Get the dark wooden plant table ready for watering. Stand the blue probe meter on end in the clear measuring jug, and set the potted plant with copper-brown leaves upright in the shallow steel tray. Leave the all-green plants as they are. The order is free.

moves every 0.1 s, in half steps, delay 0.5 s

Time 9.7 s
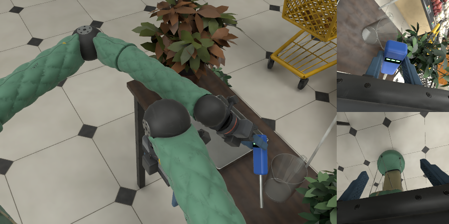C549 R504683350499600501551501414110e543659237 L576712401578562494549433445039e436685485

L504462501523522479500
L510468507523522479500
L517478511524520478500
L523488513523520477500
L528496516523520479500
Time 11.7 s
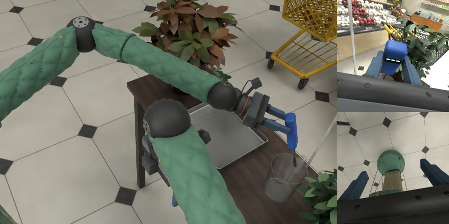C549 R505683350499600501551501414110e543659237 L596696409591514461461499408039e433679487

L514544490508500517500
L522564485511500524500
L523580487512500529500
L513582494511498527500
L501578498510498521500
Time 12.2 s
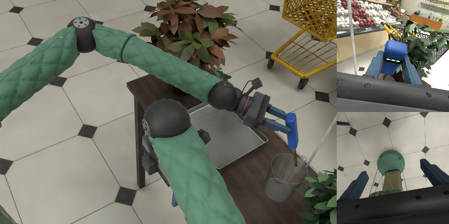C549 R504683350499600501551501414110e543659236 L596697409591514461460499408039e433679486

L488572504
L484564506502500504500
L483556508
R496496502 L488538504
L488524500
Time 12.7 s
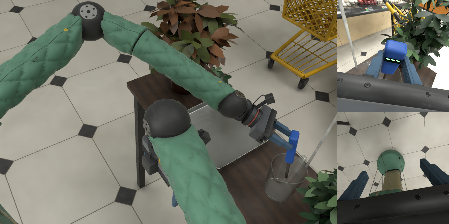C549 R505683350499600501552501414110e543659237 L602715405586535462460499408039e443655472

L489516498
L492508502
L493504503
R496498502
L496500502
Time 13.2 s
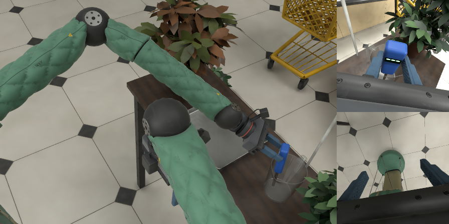C549 R504683351499600500551501414110e543659237 L600731407584541464460500408039e445662473

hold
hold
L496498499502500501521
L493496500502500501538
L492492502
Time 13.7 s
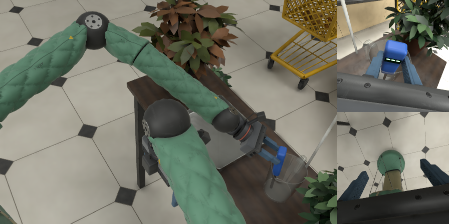C549 R504683350499600501551501414110e543659237 L598734407584540464460500408039e444666475

L491488503500500500519
L483488503
L474486507
L460474514
L447464523
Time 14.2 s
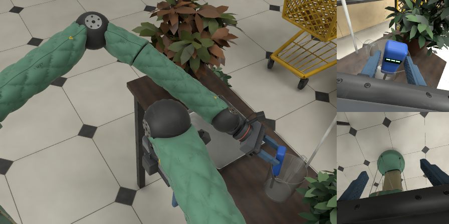C549 R505683350499600501551501414110e543659237 L598734407584540464460500408060e444666475

L439460527e460474524
L440466525
L461478515
hold
hold
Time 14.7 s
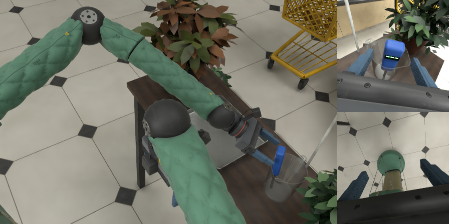C549 R505683350499600501551501414110e543659237 L593730409584540464460500408079e439663478

hold
hold
hold
L492494502
L492496502
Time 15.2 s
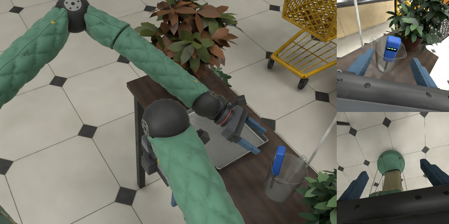C549 R504683350499600501551501414110e543659236 L582724414584540464460500408079e429658484

hold
L497498501
hold
hold
R500504514501504503500 L478502512501502498460
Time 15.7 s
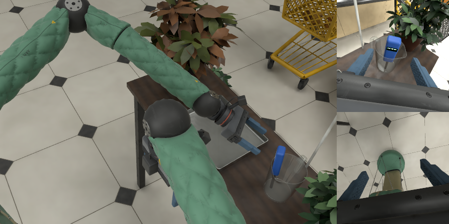C549 R504683350499600501552501414110e543659237 L582724414584540464460500408079e429658485

R503512528503506507500 L456506526502502497460
R506520542503510509500 L438514540501504496460
R510524550502512511500 L427518545502506494460
R513528556503514514500e516526534 L417516550503508492469
R515532558505516515500e516530534 L407516554503508492500
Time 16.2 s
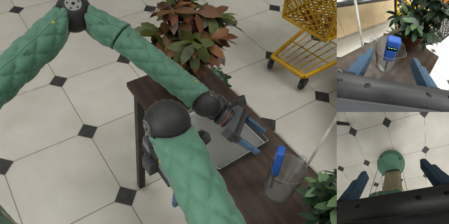C549 R505683350499600501551501414110e543659236 L582724414584540464460500408079e429658485

R515532558506516516500e515532536 L403518556503508492500
R514532559506516516500 L402518558503508492500
R516532559505516515500 L404518559501508491500
R518532557506516513500 L409520558501508491500
R516532559506516516500 L408522559503508492500
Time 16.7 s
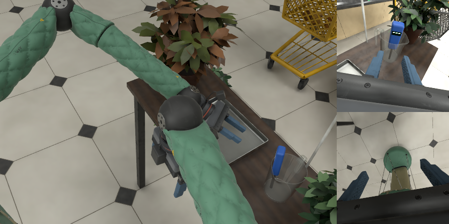C549 R508689361490599503543507410110e546664243 L566728424584537461457504410031e412665496

R516532559506516516500 L407518558503508492500
R516534556505516515500e509532537 L407516554503508492500e416514514
R519534555506516513500 L407518554503508492500
R520532554506516513500 L412516554503508492500
R520530554506516516500 L412520557504508493500
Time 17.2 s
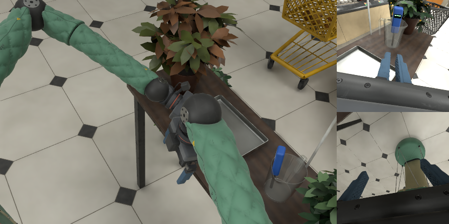C549 R512699376477597510527516405110e549671252 L541734439584532456451509413012e384675508

R521530555506516516500 L409520555504508493500
R520530556506516516500 L408522552503508492500e423516497
R518530557505516515500 L407520554503508492500
R518528557505516515500 L409516555503508492500e422528492
R517528554507516514500 L409518555503508492500e421542489
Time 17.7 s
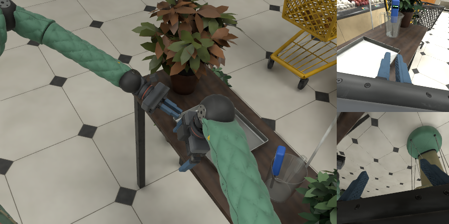C549 R517708392465592518510523403110e552679260 L517739456583527451446515417012e357680512

R519530555507518514500 L409518555503508492500e421544486
R520532556505518515500 L408518557503508492500
R519530558505516515500 L411518556503508492500
R522530558506516516500e498536547 L411520556503508492500
R520528556506516516500 L410520553504508493500
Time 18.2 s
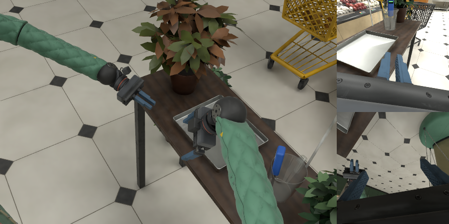C549 R522717408455585528492527404110e553688269 L492745471581522446442521421012e331685510

R519528555505516515500 L406518556504506493500
R518528557506516513500 L404518554503506492500
R518530557507516514500 L406516556503508492500
R519528555506516516500 L407516554503508492500
R520532554505516515500 L409516555503508492500
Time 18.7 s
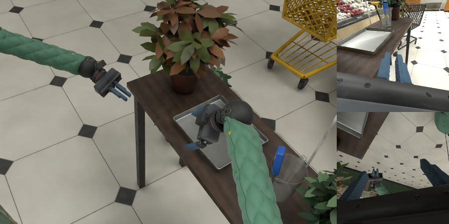C549 R527726424449576539473529408110e553697278 L468752487579518441439528426012e308694504

R521530555505518515500 L413516555503508492500
R522530558506518516500 L429516554502508494500
R523530556506516516500 L450516554502506494500
R523530556505516515500 L486512553503506495500
R522530558505516515500 L521508555502504497500
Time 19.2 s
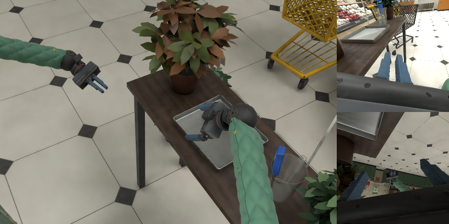C549 R532735440445567550456528414110e552707288 L442757503576514437437534431012e292697497

R522530558506516513500e480532559 L557502555
R520532556507518514500 L581498555e616494552
R522528558506518516500 L594496554e633496552
R520528556505516515500 L596496554501500498500e633502545
R520528556505516515500 L595500553e632518536
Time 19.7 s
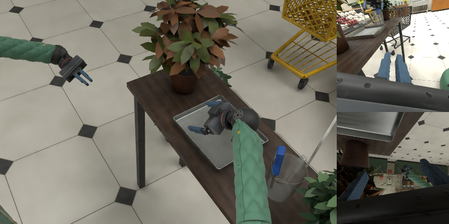C549 R538743455444557560442524422110e548717299 L426762517574511433435539435012e290698496

R519530555505518515500 L595498553e629526530
R516526556506518516500 L593498552e637520525
R511526555506516513500 L595494553
R504518555506516513500 L596490554
R493518555505516515500 L594494554501500498500
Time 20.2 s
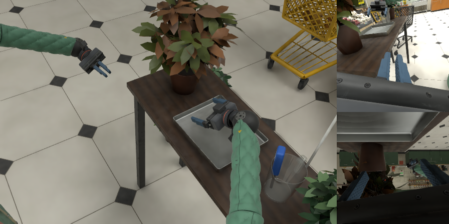C549 R544753473446546571427517434110e544726312 L446764534572510432434541436012e315697507

R483514558505516515500 L596494554e668544496
R476512558504514512500 L597496549e671550483
R475506553503512509500 L591494533e661552477
R474500547503508507500 L580494517
R474498540 L568492499
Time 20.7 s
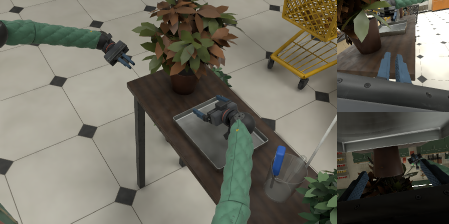C549 R548762489452535580416508446110e536734324 L472764550572510432434541437012e345701512

R477496531502502501500 L552492486
R486494522 L534492481
R491494513 L522492481
R494494506 L512494486
hold
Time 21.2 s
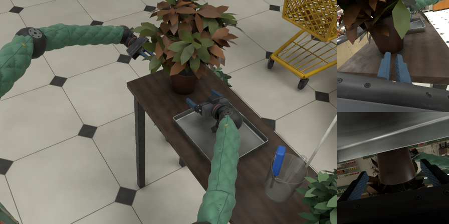C549 R542766504457528586410500456110e529740336 L496764562572510431434541437012e379709510

hold
hold
R493496514 L506494487
R485494533 L516494479
R476494547 L525494473
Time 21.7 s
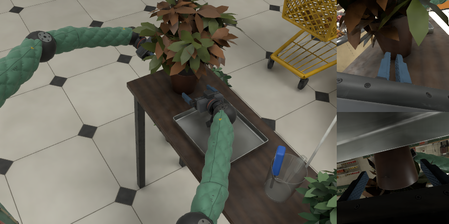C549 R539766511458527587410499456110e525739342 L505764559572510431434541437012e386710508

R479494543501502498492 L529498471
R480494535 L529496471
R487494523 L525496473
R492494512 L521494475e551518484
R492494504 L520494477
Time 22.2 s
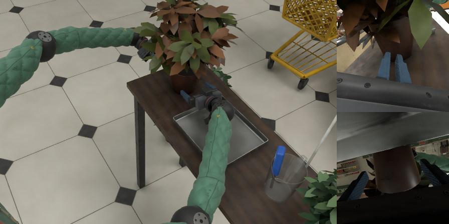C549 R537766516458527586410499456110e522739347 L508764557572510431434541437012e386710508

R496494499 L519492479
R494494501500500500492 L514494478
R495494504 L510494481
R492494504 L508496481
R488492507 L509496479
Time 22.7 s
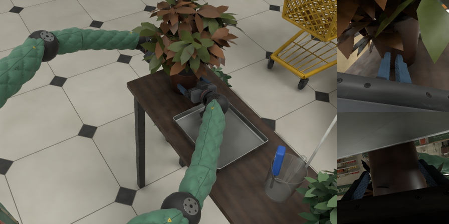C549 R534766524458527587410500457102e516737357 L515764551572510431434541437012e388709507

R487492508 L511496476
L513496477
R486490510
R486490510500500500497
L510496478
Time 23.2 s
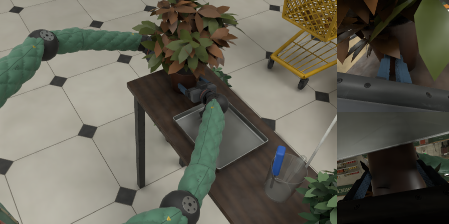C549 R533766524458527587410500456095e515737358 L518764548573510432435541436012e388708508

hold
hold
hold
hold
R485482512 L509488479
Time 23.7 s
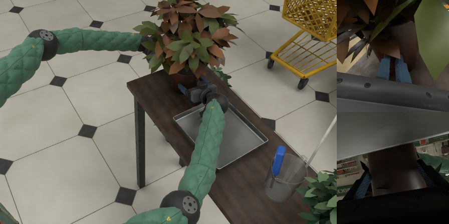C549 R534766524458528587410500457096e515736358 L518764548573509433435541436013e388708508

R485472512 L509478479
R483454511 L509462479
R484442506 L509450475
R487436498503502499500 L515444467502506501500
R492436487504502498505 L523448458502508501500e547494487
R499446473504502498500 L533458443502510501500e555494486
R506460458504504498500 L539470430500512500500e559502484
R512476446503508499500 L546482415500514500500e564510482
